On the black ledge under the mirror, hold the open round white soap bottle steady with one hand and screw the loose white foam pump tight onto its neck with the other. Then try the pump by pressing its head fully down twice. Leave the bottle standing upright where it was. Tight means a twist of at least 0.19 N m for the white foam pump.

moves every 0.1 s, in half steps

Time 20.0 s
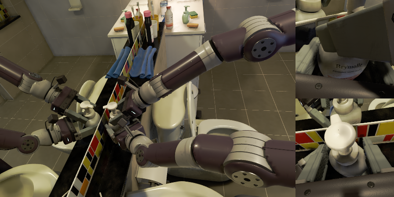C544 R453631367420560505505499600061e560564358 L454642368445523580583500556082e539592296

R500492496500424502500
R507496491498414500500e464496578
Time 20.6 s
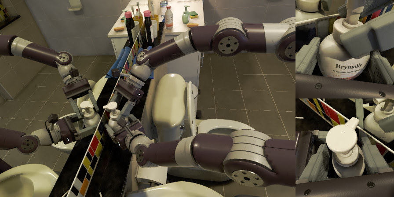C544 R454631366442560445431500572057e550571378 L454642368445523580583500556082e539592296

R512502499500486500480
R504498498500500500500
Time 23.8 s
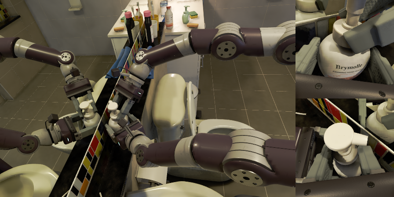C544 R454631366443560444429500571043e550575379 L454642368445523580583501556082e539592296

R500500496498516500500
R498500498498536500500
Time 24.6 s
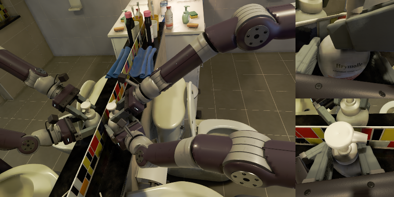C544 R453631367419559499499500600042e557558363 L453642368445523580583500556082e539592296

R504506502500540498504
R506506499500542498500
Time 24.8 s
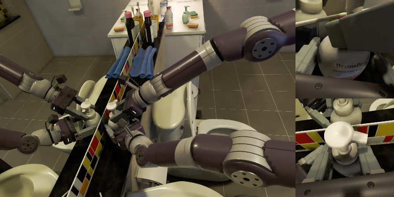C544 R453631367420559511514500599043e561564359 L453642368445523580583500556082e539592296

R506506499498550498500
R504506500498548498500e492550465
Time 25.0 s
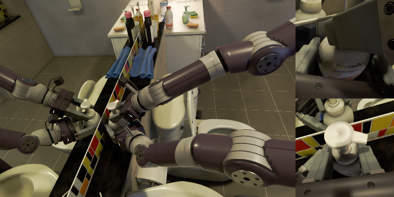C544 R453631368424560526532499595043e563572355 L454642368445523580583500556082e539592296

R504504500498528498500
hold
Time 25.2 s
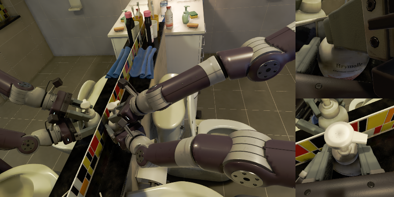C544 R453631368426560532539499592043e562575352 L454642368445523581583500556082e539592296

hold
R504502502498496500525
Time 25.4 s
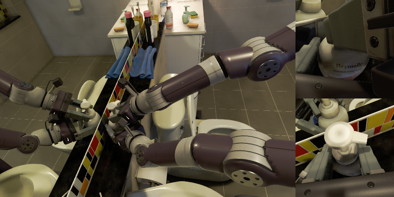C544 R453631368426560531539499592045e562575352 L454642368445523580583501556082e539592296

R504500504498488500500
R500496502498470498500
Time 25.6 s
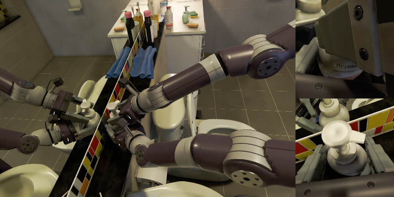C544 R454631368424560526533500594068e563574353 L454642368445523581583500556082e539592296

R498498500500456498500
R498496500500450500500
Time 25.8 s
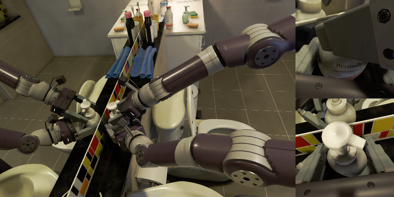C544 R453632368422561513516499599068e562568357 L454642368445523580583500556082e539592296

R498494498500448502500
R500492496500444502500
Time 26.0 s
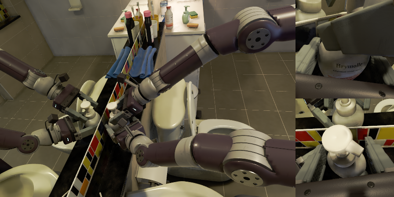C544 R452631368420560498497499600068e558559361 L454642368445524580583500556082e539592296

R503496492500436500500e468476558
R509500491498432500493
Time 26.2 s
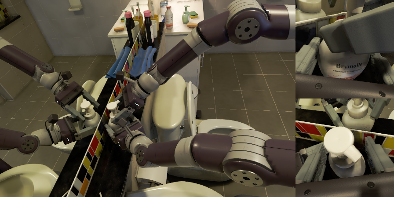C544 R452630367422560479473499596068e554556367 L454642368445523580583500556082e539592296

R509502491498428498500
R509500489500424498500
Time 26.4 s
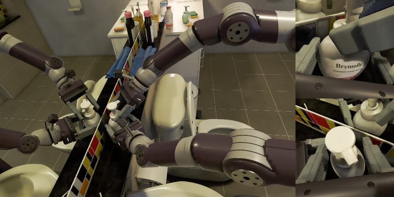C544 R453630366431560459449500586061e552560373 L454642368445524580583501556082e539591296

R513502492500432498496
R516504496500458500500
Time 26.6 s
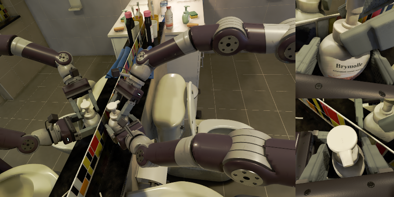C544 R454631366442560445431500573057e550571378 L454642368445524580583500556082e539591296

R512502499500484500480
R504498498500498500500
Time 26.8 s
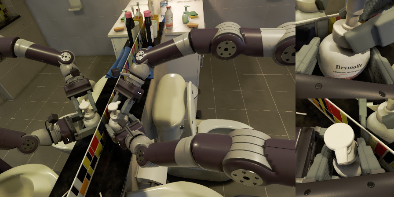C544 R454631366444560444429500571043e550575379 L454642368445524580583501556082e539591296

R500500496498510500500
R498500496498530500500
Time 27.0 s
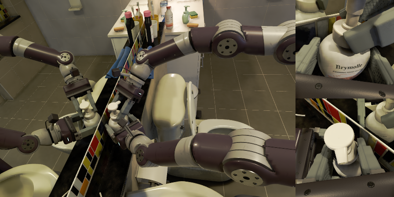C544 R454631366440560446433500574043e550573379 L454642368445524580583501556082e539592296

R496502498500552500492
R494500499500570500500
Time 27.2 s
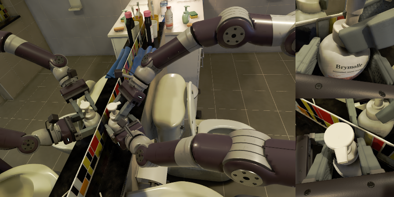C544 R454631366430559460451501587043e552563375 L453642368445523580583500556082e539592296

R496502502500580500500
R500502504502572500500
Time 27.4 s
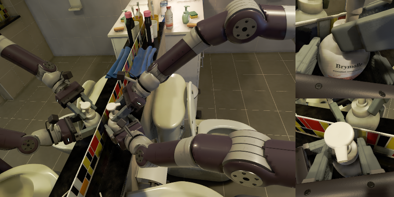C544 R453631367421559482479501598043e554556369 L453642368445523580582499557082e539592296

R502504504502556498500
R502504502502546496500
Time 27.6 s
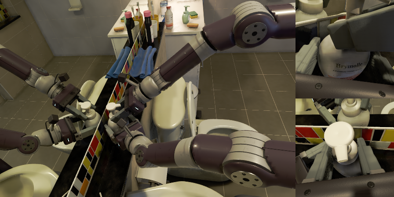C544 R453631367419559498497500600043e556557363 L453642368445523580582499557082e539592296

R504506502500542496500
R506508499500544498500
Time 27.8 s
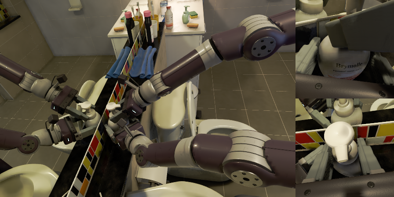C544 R453631368420560510513500599043e561564359 L453642368445523580582500557082e539592296

R506508499500550498500e510570461
R504506500498548498500e488538463 Le502502500
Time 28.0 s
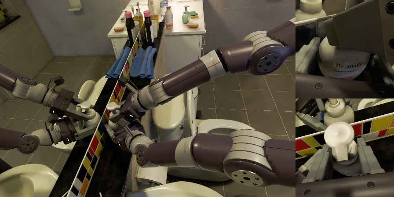C544 R453631368424560526531499595043e563572355 L454642368445523580583500556082e539592296

R504506500498530500500
hold
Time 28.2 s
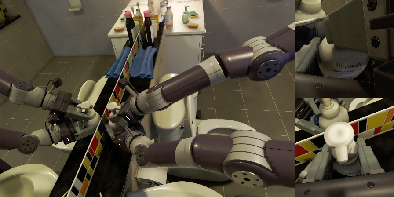C544 R453631368426559532539499592043e562575352 L454642368445523581583501556082e539592296

R502506500
hold
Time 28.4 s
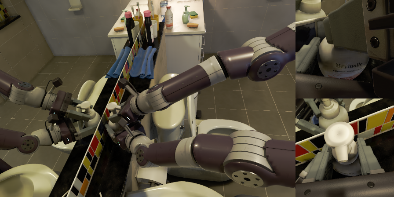C544 R453631368426559532539500592043e562575352 L454642368445523580583501556082e539592296

R502506500498498498518
R502502498498488498500e497482510
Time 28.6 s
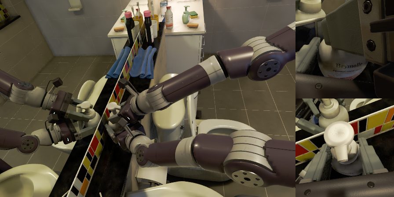C544 R454632368426560530537500593060e562575352 L454642368445523580583501556082e539592296

R500500498500474498519
R500494496500458500500
